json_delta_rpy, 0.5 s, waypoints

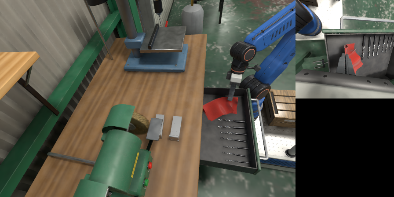R 450 138 56, 6 30 -95, 17 94 30, 3. Camera 614 802 895, 30 -57 -77, -95 -23 -20

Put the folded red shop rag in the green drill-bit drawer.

{"arm": {"position": {"x": -4.4, "y": -6.4, "z": -2.9}, "rotation": {"roll": -2.0, "pitch": 0.4, "yaw": 12.8}, "grip": 0.00}}
